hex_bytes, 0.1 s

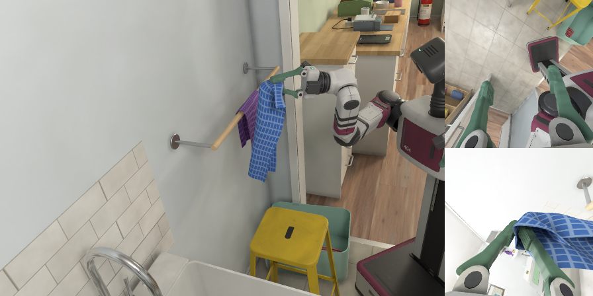R 83 437 991, -97 -19 -13, -19 98 -1, 2. L 526 661 763, 0 100 0, -34 0 94, 100. Camera 1799, -8 54 84, 99 15 0

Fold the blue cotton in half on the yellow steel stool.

7C18B48217DC76C817FFF800800800800800800000
